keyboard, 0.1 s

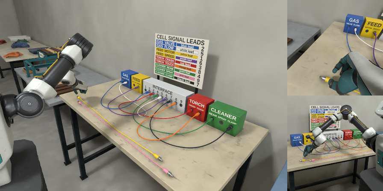R -443 529 1194, -33 87 37, 75 0 67, 8, tips 15 30 124, 16 63 125, 6 43 73, -10 40 66, -21 39 59. Base. Camera 587, 0 42 91, 100 -1 0

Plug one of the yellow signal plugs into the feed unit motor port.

> f9 w1 x4 thumb 1 8 -2 index 1 -9 -2 middle 0 0 -2 ring 0 0 -2 little 0 -1 -1
